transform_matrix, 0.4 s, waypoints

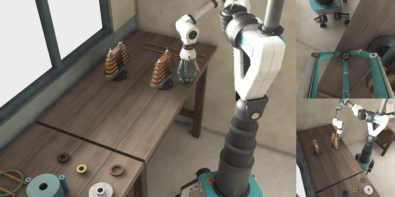R 143 -444 12, 0 0 -100, 79 -61 0, 34, tips 0 -22 199, 20 11 199, -21 12 199. Base. Camera 576 948 1051, -12 -77 -63, -98 17 -3
matrix: 0.609 0.793 -0.003 0.143 0.793 -0.609 0.001 -0.444 -0.001 -0.003 -1.000 0.012; gripper: 0.034; thumb: 0.000 -0.022 0.199; index: 0.020 0.011 0.199; middle: -0.021 0.012 0.199
base: 0.000 0.000 0.000

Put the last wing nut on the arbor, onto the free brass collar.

matrix: 0.610 0.792 -0.005 0.144 0.792 -0.610 0.002 -0.444 -0.002 -0.006 -1.000 0.011; gripper: 0.013; thumb: 0.000 -0.013 0.199; index: 0.014 0.008 0.199; middle: -0.010 0.005 0.199
